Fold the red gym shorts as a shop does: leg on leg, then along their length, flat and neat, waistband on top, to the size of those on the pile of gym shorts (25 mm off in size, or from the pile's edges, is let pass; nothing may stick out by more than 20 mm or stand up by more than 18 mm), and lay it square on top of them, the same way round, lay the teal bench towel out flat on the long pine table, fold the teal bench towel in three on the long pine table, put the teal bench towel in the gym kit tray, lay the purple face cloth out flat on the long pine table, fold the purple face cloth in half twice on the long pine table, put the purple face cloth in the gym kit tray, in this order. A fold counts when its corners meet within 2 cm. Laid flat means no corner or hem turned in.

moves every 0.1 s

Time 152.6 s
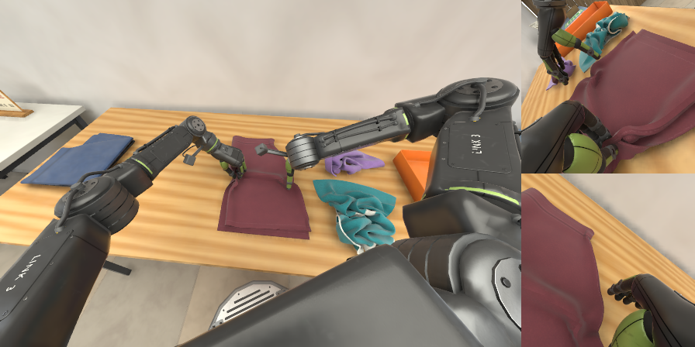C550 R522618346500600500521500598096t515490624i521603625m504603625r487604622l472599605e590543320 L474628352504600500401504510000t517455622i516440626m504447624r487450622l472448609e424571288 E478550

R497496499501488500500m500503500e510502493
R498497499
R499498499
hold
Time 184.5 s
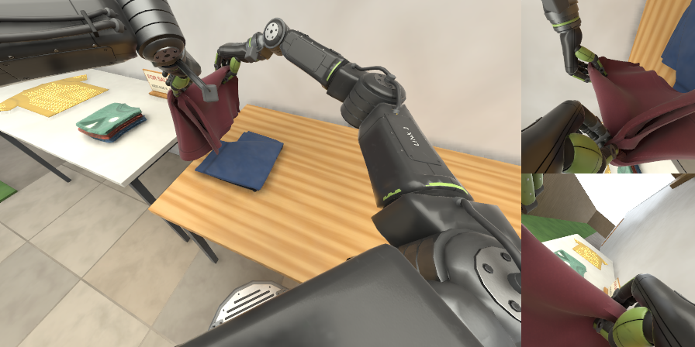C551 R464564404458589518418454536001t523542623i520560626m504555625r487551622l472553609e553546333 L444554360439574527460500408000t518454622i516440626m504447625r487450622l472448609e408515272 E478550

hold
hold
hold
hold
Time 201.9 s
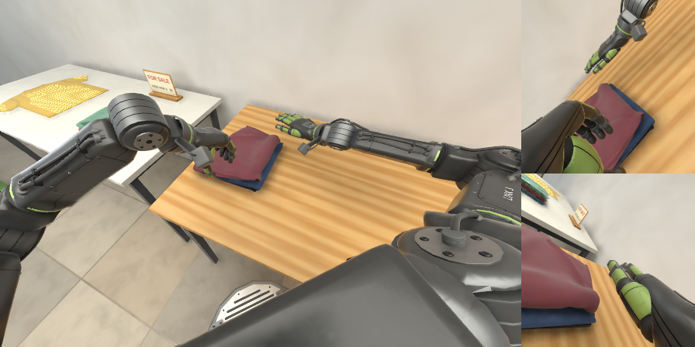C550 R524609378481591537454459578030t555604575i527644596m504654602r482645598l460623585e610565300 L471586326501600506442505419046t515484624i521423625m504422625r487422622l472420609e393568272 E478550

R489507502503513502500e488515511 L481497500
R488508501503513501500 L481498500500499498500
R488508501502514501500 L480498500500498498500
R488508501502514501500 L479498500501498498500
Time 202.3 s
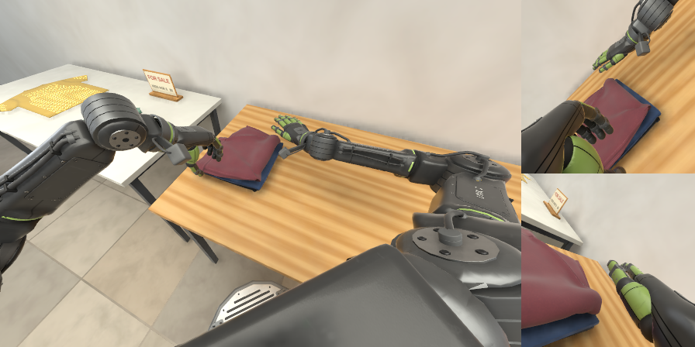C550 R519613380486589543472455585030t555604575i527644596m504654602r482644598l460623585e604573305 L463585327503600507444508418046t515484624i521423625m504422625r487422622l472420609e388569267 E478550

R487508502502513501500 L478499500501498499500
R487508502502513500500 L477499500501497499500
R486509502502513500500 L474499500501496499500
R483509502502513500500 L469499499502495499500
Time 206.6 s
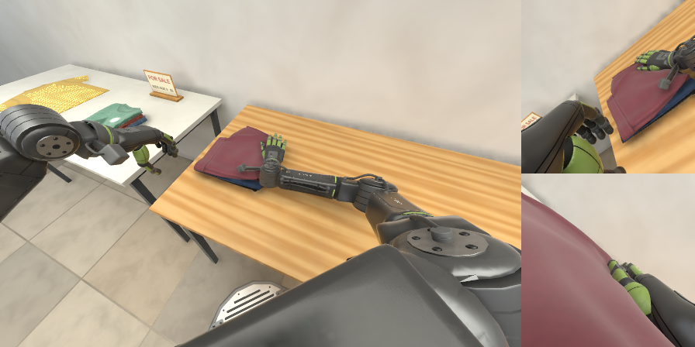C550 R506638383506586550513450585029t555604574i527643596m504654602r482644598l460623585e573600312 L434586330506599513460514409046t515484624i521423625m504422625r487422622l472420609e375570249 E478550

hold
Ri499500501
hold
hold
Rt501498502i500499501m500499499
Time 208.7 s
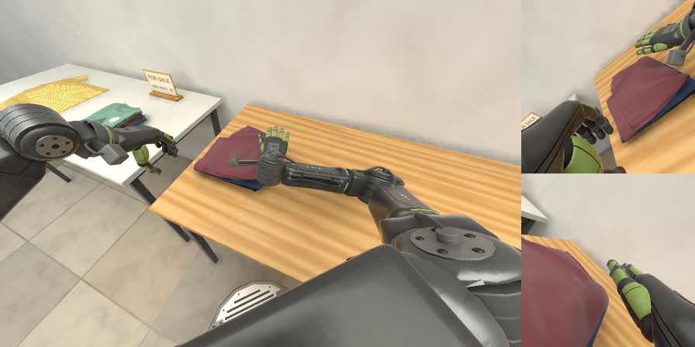C550 R505613363506589545513455588030t556604574i526643597m505654602r482644598l460623585e575595315 L434585330506599513460514409046t515484624i521423625m504422625r487422622l472420609e375570248 E478550

R497494478e495501502
R498497485e496500502
hold
R500499499
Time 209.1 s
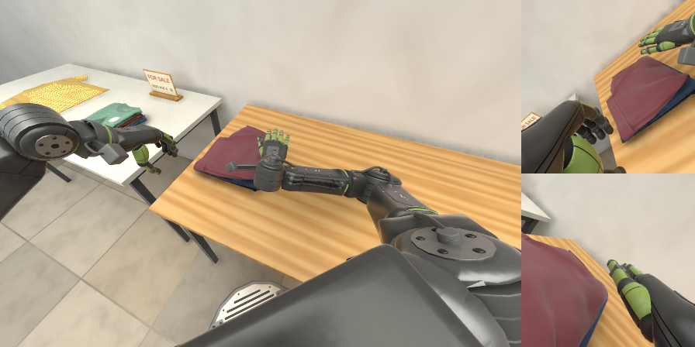C550 R504612358506590544513456589030t556604574i526643597m505654602r482644598l460623585e574596315 L434585330506599513460514409046t515484624i521423625m504422625r487422622l472420609e375570248 E478550

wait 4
R501500499
hold
hold
hold
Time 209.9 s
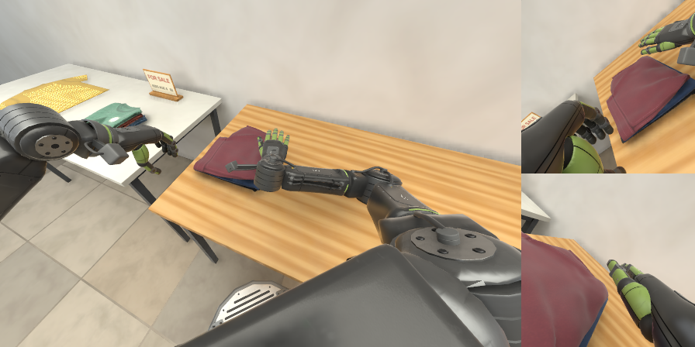C550 R504612358506590544513456589030t556604574i526643597m505654602r482644598l460623585e574596315 L434585330506599513460514409046t515484624i521423625m504422625r487422622l472420609e375570248 E478550

R501499497500496500500
R502499494500493500500
R504499492500490500500
R504500492500489500500
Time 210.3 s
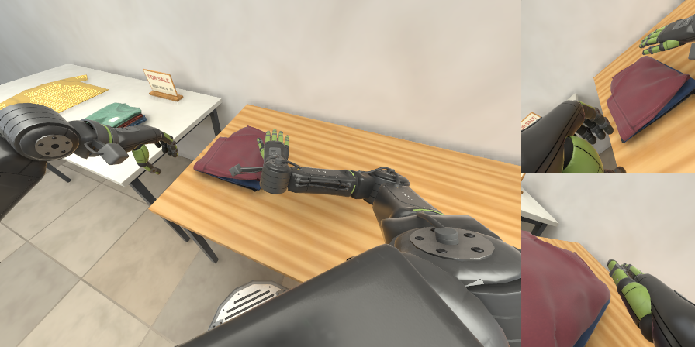C550 R505612357502590544504456590030t556604574i526643597m505654602r482644598l460623585e579594314 L434585330506599513460514409046t515484624i521423625m504422625r487422622l472420609e375570248 E478550

R504500492501488500500
R503500491501487501500
R503501491500486501500
R503502492500486500500
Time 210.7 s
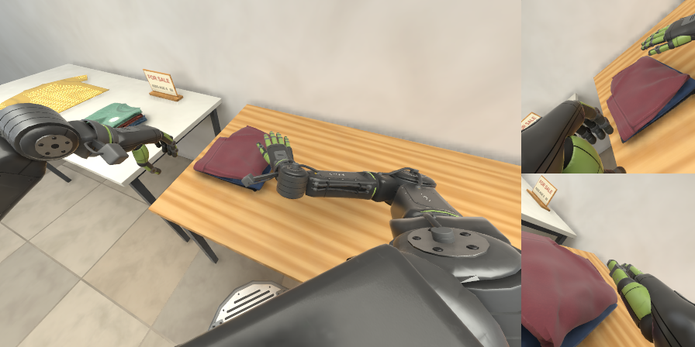C550 R506613353493589545487455588029t556604574i526643597m505654602r482644598l460623585e589590310 L434585330506599513460514409046t515484624i521423625m504422625r487422622l472420609e375570248 E478550

R503502492500485500500
R503503492500484501500
R503503492501484501500e526476488
R502503492501484501500
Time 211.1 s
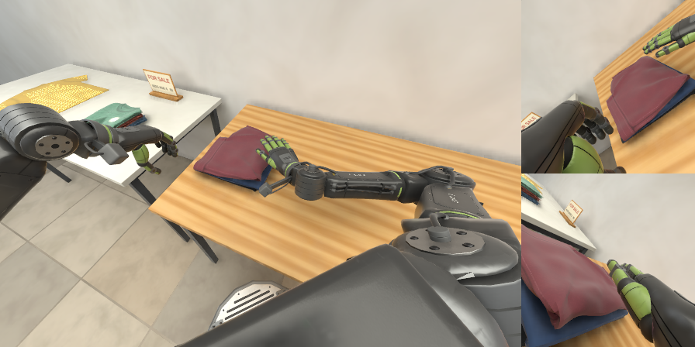C550 R506615350483589543467454583029t556604574i526643597m505654602r482644598l460623585e600582305 L434585330506599513460514409046t515484624i521423625m504422625r487422622l472420609e375570248 E478550

R501503493500483501500
R501504494500483500500
R501504495501482500500
R501505496501483501500
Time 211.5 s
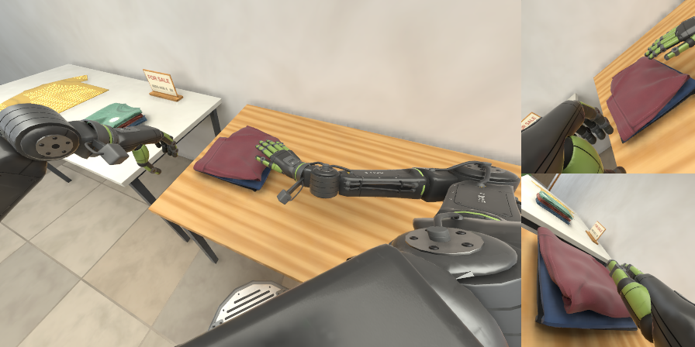C550 R506617348473588538447453571029t556604574i526643597m505654602r482644598l460623585e608573300 L434585330506599513460514409046t515484624i521423625m504422625r487422622l472420609e375570248 E478550

R500507496500485501500
R498510496500486501500
R497514497500487501500
R498517497500488501500
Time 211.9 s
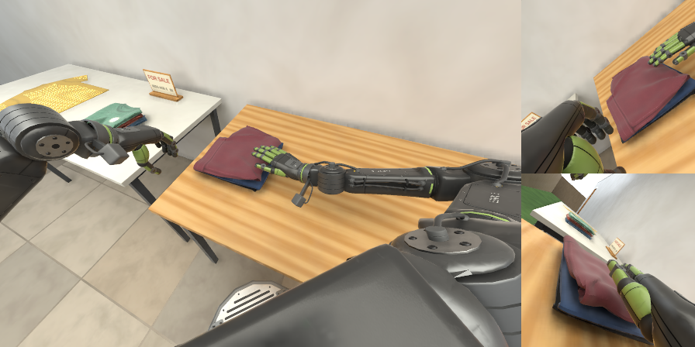C550 R505622346465588532434453558029t556604574i526643597m505654602r482644598l460623585e610570297 L434585330506599513460514409046t515484624i521423625m504422625r487422622l472420609e375570248 E478550

R498516497501489501500
R499515498501490501500
R500514499500494501500
R500512499
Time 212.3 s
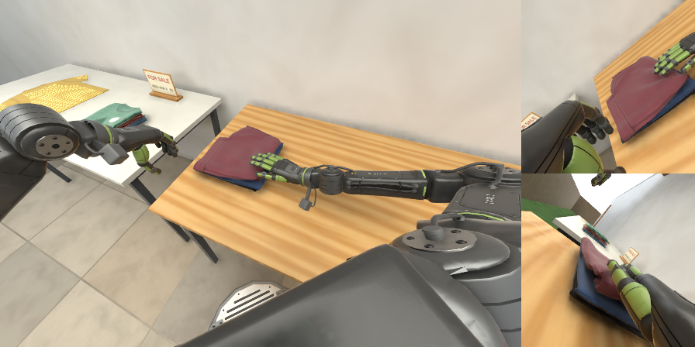C550 R505629346459587527427451548029t556604574i526643597m505654602r482644598l460623585e610573297 L434585330506599513460514409046t515484624i521423625m504422625r487422622l472420609e375570248 E478550

R499511499
R500511500
R500510500
R500509499
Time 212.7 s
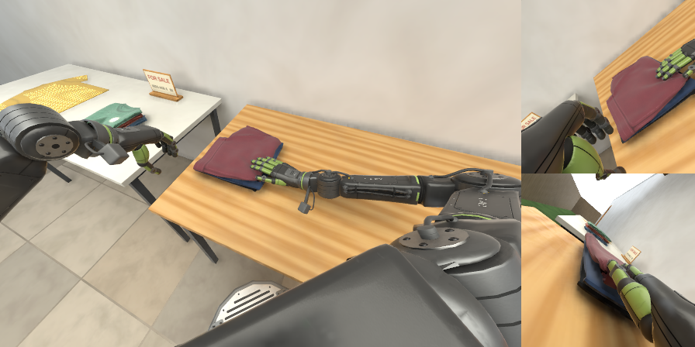C550 R505634346459587527427451548030t556604574i526643597m505654602r482645598l460623585e609576296 L434585330506599513460514409046t515484624i521423625m504422625r487422622l472420609e375570248 E478550

R500508499
R500508499
R500507499
R500507499500500499500i501499502
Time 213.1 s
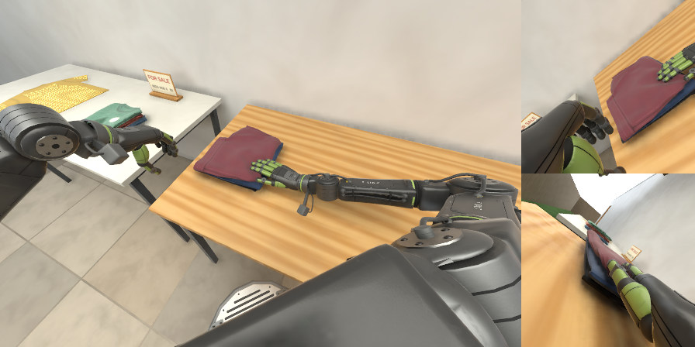C550 R505637346459587527427451548031t556604574i526645595m505654602r482645597l460623585e609579296 L434585330506599513460514409046t515484624i521423625m504422625r487422622l472420609e375570248 E478550

Rt499500501i501498503
Ri501497504
Ri501496504m500498501
Rt500499501
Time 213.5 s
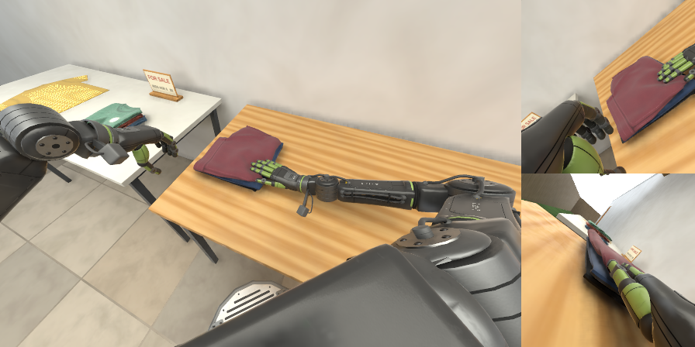C550 R505638346459587527428450548030t556604574i526645595m505654601r482645597l460623585e608580295 L434585330506599513460514409046t515484624i521423625m504422625r487422622l472420609e375570248 E478550

Rt501499501m500498501
R500503498t500499501i501497503
R500504498i501497504
R501505498m500499502
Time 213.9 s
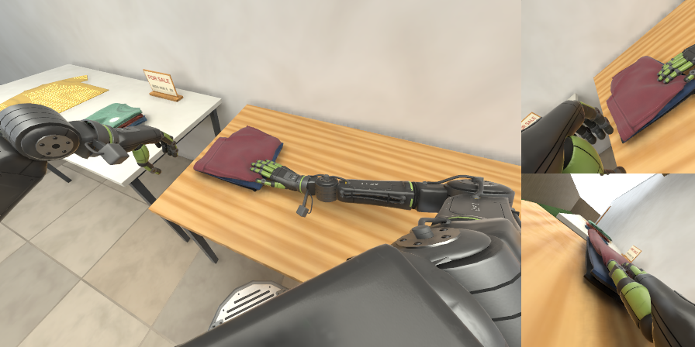C550 R504638346458587528428450548030t556604575i527644595m505653601r482646597l460623585e608581295 L434585330506599513460514409046t515484624i521423625m504422625r487422622l472420609e375570248 E478550

Ri501496504
Rr500498502
Ri501495505
Rt499500500m499498503r500498503
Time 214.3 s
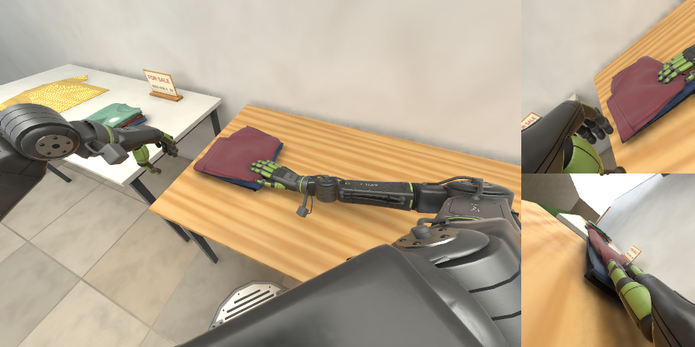C550 R504638346458586528428450548031t556603575i527644595m504654601r482646596l460623585e608581295 L434585330506599513460514409046t515484624i521423625m504422625r487422622l472420609e375570248 E478550

Rr500498503
Rt499501500
Ri501495506r500497503
hold
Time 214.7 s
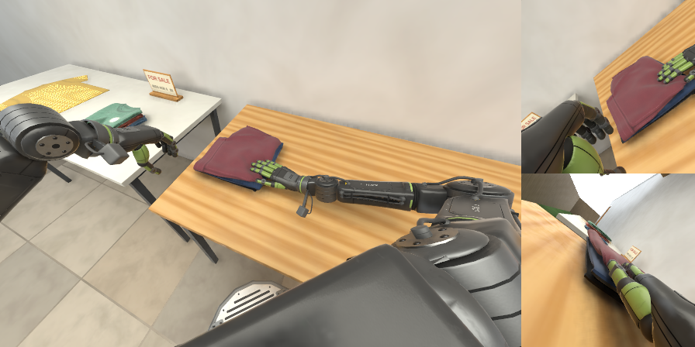C550 R504638346458586528428450548030t556604574i527644596m504654602r482645597l460623585e608581295 L434585330506599513460514409046t515484624i521423625m504422625r487422622l472420609e375570249 E478550

Rm500497503
Rt501499500
R501502498
R500496498t500500501
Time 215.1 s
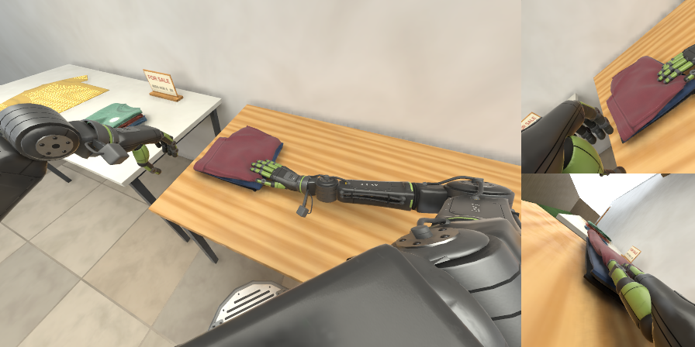C550 R504638346458587528428450548029t556604574i527643597m504653603r482645598l460623585e608581295 L434585330506599513460514409046t515484624i521423625m504422625r487422622l472420609e375570248 E478550

R499489498499499498500m501498502r501498502
R498483497
R498478497499498499500i501498502m500501499
R497476497i501500500m500502498r500502498
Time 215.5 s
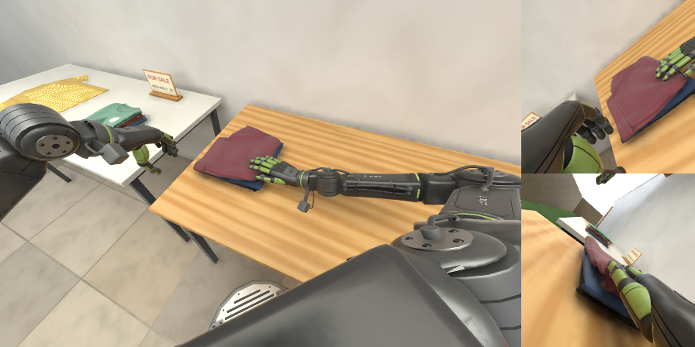C550 R504630345459587526426451547027t555604575i528639601m505652604r483643599l460623585e609575297 L434585330506599513460514409046t515484624i521423625m504422625r487422622l472420609e375570248 E478550

R497476498500499500500i500503497
R497479497500499500500t500500499i499504496
R498484498m500501499
R499491499
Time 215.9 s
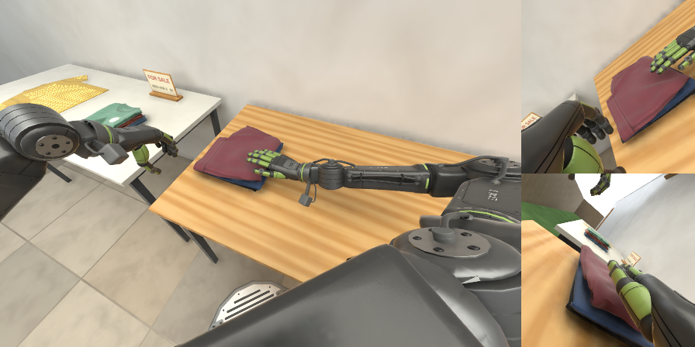C550 R502623345459587525425452546030t555604574i527643598m504653602r483645598l460623585e610569299 L434585330506599513460514409046t515484624i521423625m504422625r487422622l472420609e375570248 E478550

hold
hold
R491498500500499500500
R481497501500498499500e488504515
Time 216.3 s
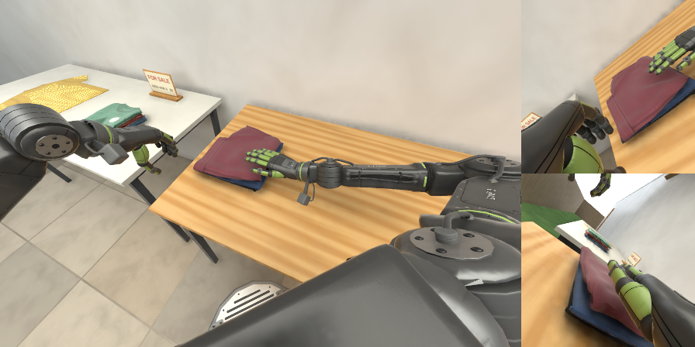C550 R500622345459588525425452545030t555604574i527643597m504654602r483645598l460623585e609569300 L434585330506599513460514409046t515484624i521423625m504422625r487422622l472420609e375570248 E478550

R475497502e483505520
R474497503500499499500e480507520
R473498503499498499500
R472497503499498499500
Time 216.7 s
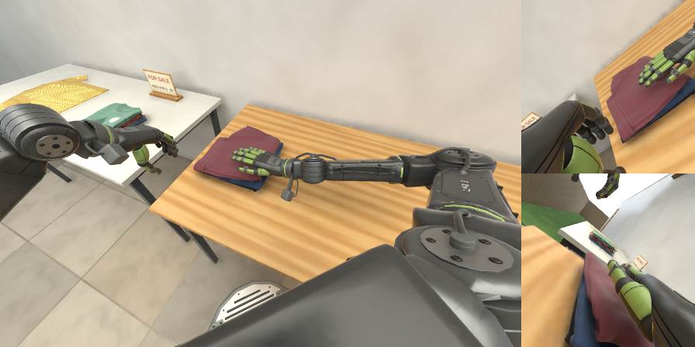C550 R489622346460589523423454544030t555604574i527643597m504654602r483645598l460623585e601572308 L434585330506599513460514409046t515484624i521423625m504422625r487422622l472420609e375570248 E478550

R471497503500498499500
R471498503500498499500
R471498503499498498500
R472498502499498498500
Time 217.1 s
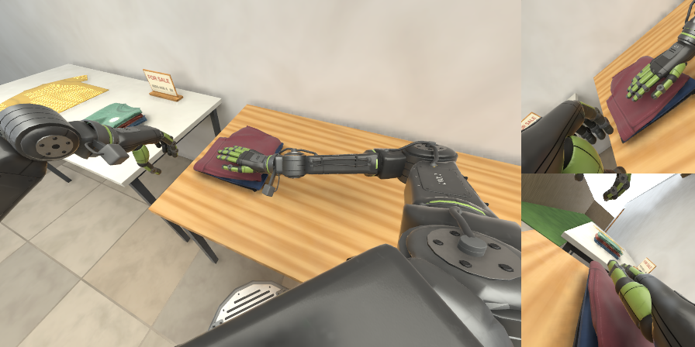C550 R476621348461590520420456542030t555604574i527643597m504654602r483645598l460623585e591574316 L434585330506599513460514409046t515484624i521423625m504422625r487422622l472420609e375570248 E478550

R473498502500498499500
R474499503500498499500
R474501503499498499500
R475503503499497498500
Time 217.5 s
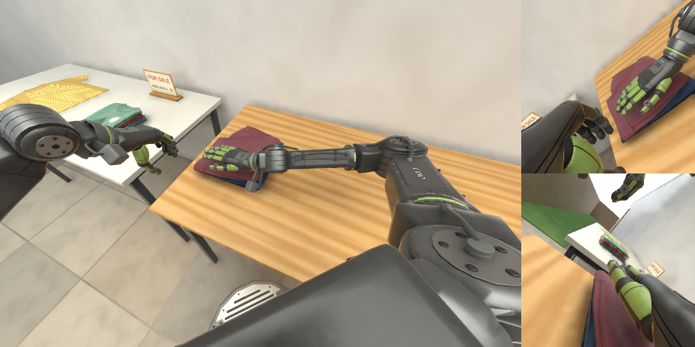C550 R465622349462591518418458540030t555604574i527643597m504654602r483645598l460623585e580576322 L434585330506599513460514409046t515484624i521423625m504422625r487422622l472420609e375570248 E478550

R477508502499497498500
R480511502500497499500
R487513501500498499500
R494512500e490502503
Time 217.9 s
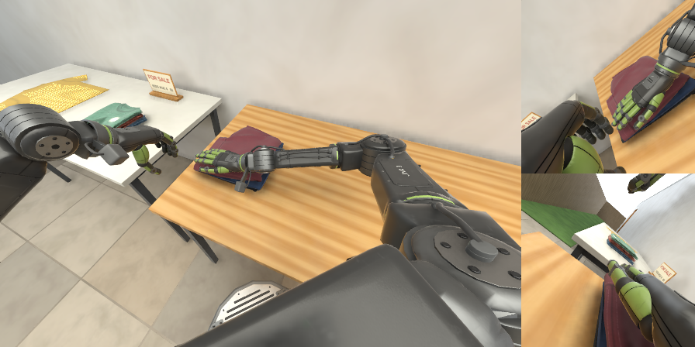C550 R458627350464592516416461537030t555604574i527643597m504654602r483645598l460623585e571577326 L434585330506599513460514409046t515484624i521423625m504422625r487422622l472420609e376570248 E478550

R498512499500499500500e495503501
R500512499
R501512499
R501511500
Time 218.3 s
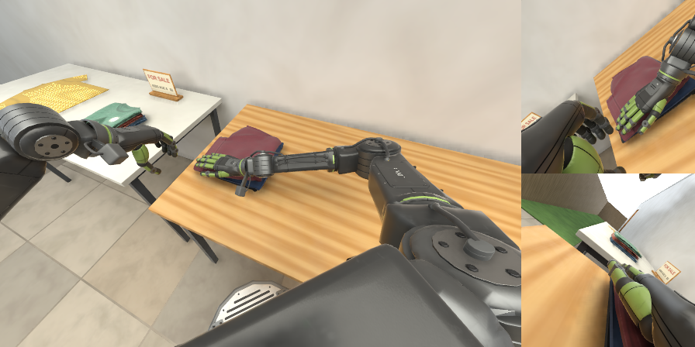C550 R457633350464592516415461536030t555604574i527643597m504654602r483645598l460623585e570579326 L434585330506599513460514409046t515484624i521423625m504422625r487422622l472420609e375570248 E478550

R500510500
R500510499
R501510499
R501509499
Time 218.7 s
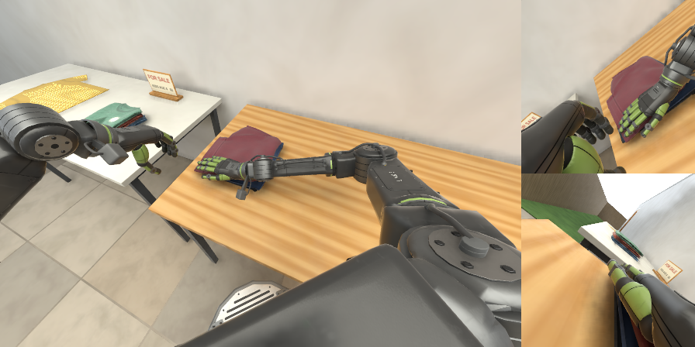C550 R457637350463592516416460536031t555604574i527644596m504655601r483646596l460623585e569582325 L434585330506599513460514409046t515484624i521423625m504422625r487422622l472420609e375570248 E478550

R501506499m500499501l501500500
hold
Rm500498502r500498502l501499500
Ri500498502m500498503r500498503l500500499
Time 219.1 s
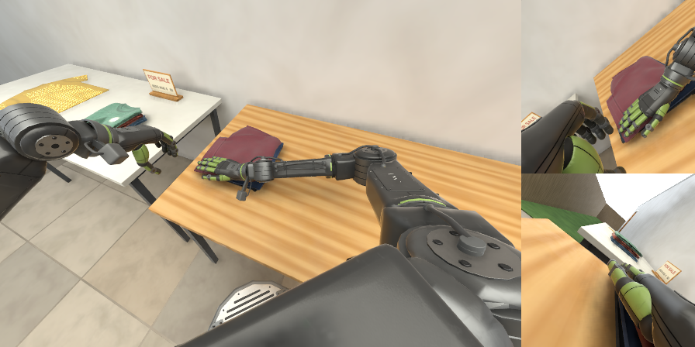C550 R457637350462591517416459536031t555604574i527645596m504655600r483646596l460623585e569584324 L434585330506599513460514409046t515484624i521423625m504422625r487422622l472420609e375570248 E478550

R501502499m500497503l500499499
R503492498498501498500i500498502r500497503l500499499
R505481497498502497500l501499499
R506472497499502497500r499498502
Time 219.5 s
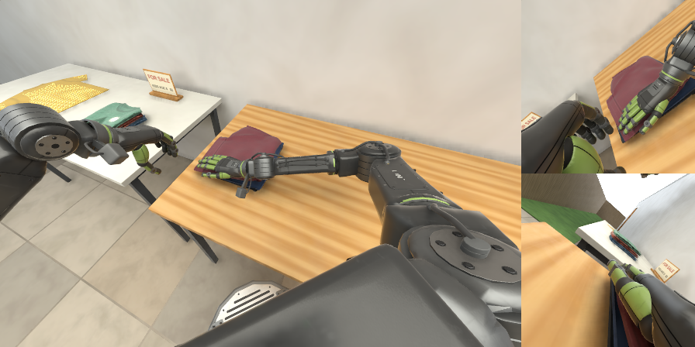C550 R458632350465592516416461538029t555604574i527643598m504652603r483643599l461621587e571581324 L434585330506599513460514409046t515484624i521423625m504422625r487422622l472420609e376570248 E478550

R505467498499503498500i500500499m500501499r500501499l500501498
R506469498497506498500i500501499
R507471499495509497500l500500501
R508473500494511496500m500501499r500501499l499500500e500482505
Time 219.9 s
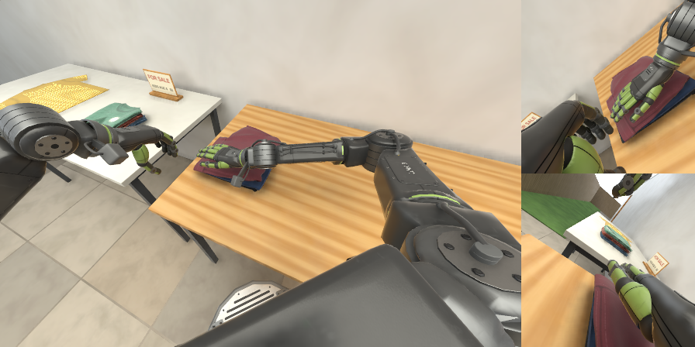C550 R461620350470594515419466548030t555604574i527644596m504653602r483644598l461622586e573574326 L434585330506599513460514409046t515484624i521423625m504422625r487422622l472420609e375570248 E478550

R509473501494513496500e499482505
R510474502494514496500
R511475503493514496500
R511476504493514496500
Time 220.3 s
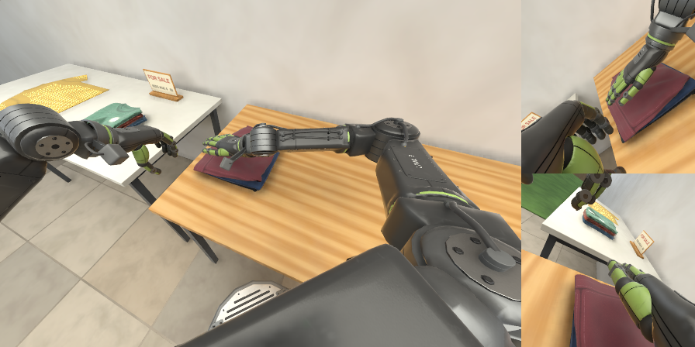C550 R466609351478597511429477567030t555604574i527644597m504653602r483645597l460623585e572567328 L434585330506599513460514409046t515484624i521423625m504422625r487422622l472420609e375570248 E478550

R511477505493515495500
R512478505493515495500
R512479505493515495500
R512481504492515497500
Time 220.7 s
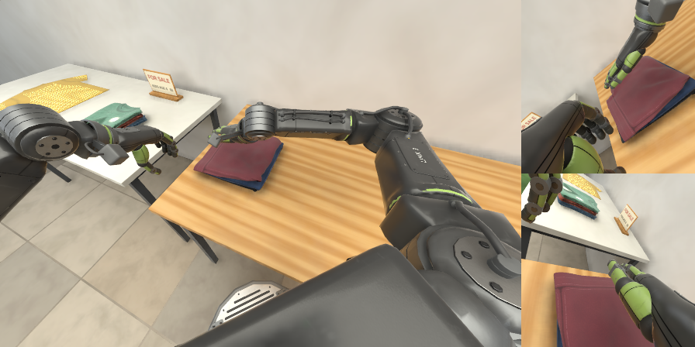C550 R472601353486599504445489583030t555604574i527644597m504653602r483645597l460623585e570561330 L434585330506599513460514409046t515484624i521423625m504422625r487422622l472420609e375570248 E478550

R513483503491515499500
R513483503491515500500
R513484504491514500500e499487501
R513485504492514500500e499489501
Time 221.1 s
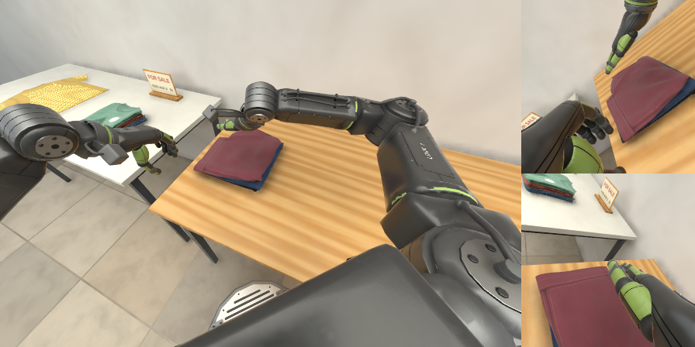C550 R477594355486599494465501594030t555604574i527644597m504653602r483645597l460623585e570556330 L434585330506599513460514409046t515484624i521423625m504422625r487422622l472420609e375569248 E478550

R513487503492514500500e501493500
R512488503492513501500e500493500
R512488503492513501500e500492500
R512491502492513500500
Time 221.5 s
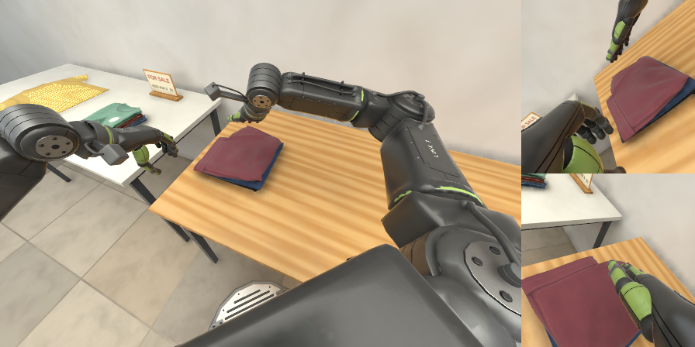C550 R482590356483597485485513598030t555604574i527644597m504653602r482645597l460623585e571553330 L434585330506599513460514409046t515484624i521423625m504422625r487422622l472420609e375570248 E478550

R511490503493512501500
R510493502494510501500
R510494502494510500500
R509494502494509500500
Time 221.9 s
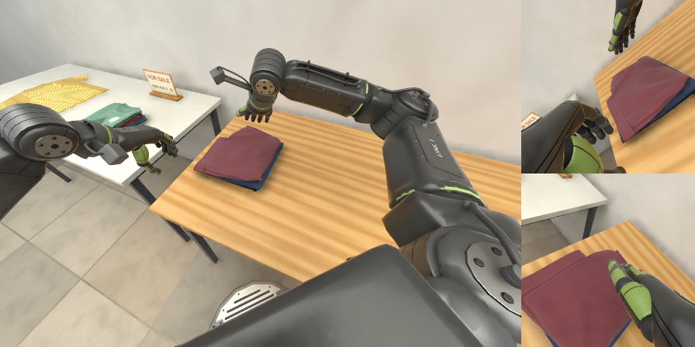C550 R486587357479595478500522597030t555604574i527644597m504653602r482645597l460623585e571552330 L434585330506599513460514409046t515484624i521423625m504422625r487422622l472420609e375570248 E478550

R508495501495507501500
R505497500498504500500
hold
R500499499500500500500
hold
R501499498
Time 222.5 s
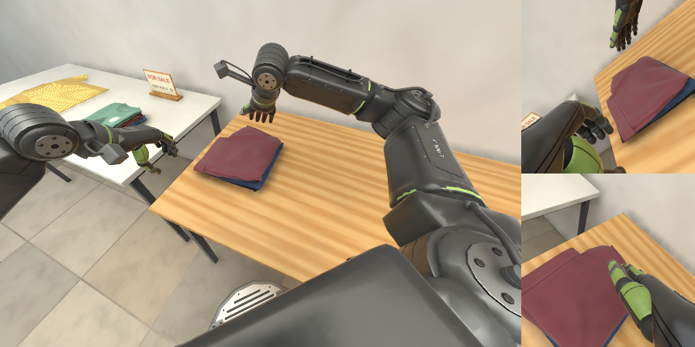C550 R488586358478595476505526597030t555604574i527644597m504653602r483645597l460623585e572552330 L434585330506599513460514409046t515484624i521423625m504422625r487422622l472420609e375570248 E478550

R508497494
R516495489
R522493485
R525492483
